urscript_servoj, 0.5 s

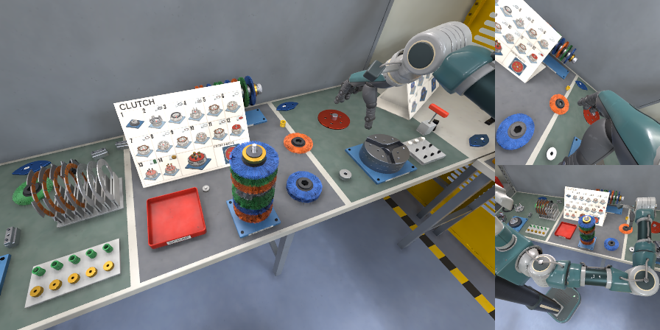R joints 82 64 -70 90 80 -66 7, 618 -313 326, 1 -3 -100, 95 31 0, 96, tips 15 -12 123, 21 106 124, 4 107 125, -13 107 121, -27 101 104. Torso joints 821. Base. Head -3 49. Camera 132 -10 689, 66 -4 -75, -6 -100 0
servoj([1.4289, 1.1144, -1.2199, 1.5667, 1.3943, -1.1511, 0.1201])
rq_move(0)
set_thumb([0.015, -0.012, 0.123])
set_index([0.021, 0.106, 0.124])
set_middle([0.004, 0.107, 0.125])
set_ring([-0.013, 0.107, 0.121])
set_little([-0.027, 0.101, 0.104])
set_torso([0.821])
set_base([0.000, 0.000, 0.0000])
set_head([-0.0595, 0.8485])

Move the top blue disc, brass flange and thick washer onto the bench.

servoj([1.4873, 0.9881, -1.2265, 1.9241, 1.1997, -1.3202, 0.6013])
set_ring([-0.012, 0.106, 0.121])
set_little([-0.028, 0.104, 0.102])
set_base([0.000, 0.000, -0.0002])
